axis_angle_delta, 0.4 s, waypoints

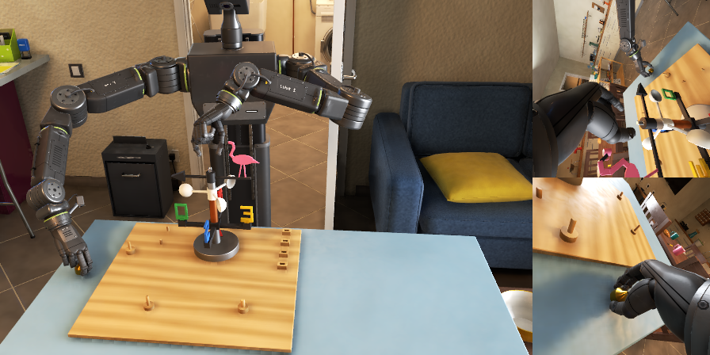R 578 -387 16, 0 -1 -100, 74 67 0, 21, tips 12 23 104, 20 55 105, 4 58 105, -9 36 47, -18 35 43. L 497 -52 291, 47 3 -88, -25 96 -11, 21, tips 13 -16 104, 13 -63 105, 5 -36 63, -8 -34 56, -18 -33 50. Base. Camera 1603 70 797, -88 1 -47, 3 100 -2

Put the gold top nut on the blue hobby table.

right position: 0.0 0.0 0.1; gripper: 0.6; thumb: 0.0 0.5 -0.1; index: -0.1 -0.2 -0.1; middle: 0.1 -0.3 0.0; ring: 0.0 0.0 0.0; little: 0.0 0.0 0.0
left position: 0.3 0.2 -1.5; rotation: 0.12 0.14 -0.98 0.5; gripper: 2.1; thumb: 0.0 0.1 0.0; middle: 0.0 0.1 0.0; little: 0.0 0.0 0.0
base: 0.0 0.0 0.0
